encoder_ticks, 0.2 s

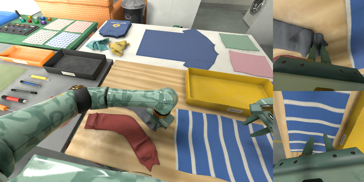R joints 73 81 -79 124 111 -99 -35, 353 -375 981, 0 0 -100, 95 31 0, 33. L joints 60 5 -85 92 92 -113 84, 364 -44 864, 0 0 -100, -60 -80 0, 15. Torso joints 376. Base. Head 10 52. Camera 126 13 1406, 61 11 -79, 17 -99 0
2875,2975,1148,3456,3312,922,1649,33,2733,2106,1081,3092,3092,768,3003,15,376,0,0,2048,2161,2639

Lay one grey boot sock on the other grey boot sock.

2875,2974,1148,3455,3313,921,1649,33,2728,2112,1082,3089,3084,774,2993,7,376,0,0,2048,2161,2639
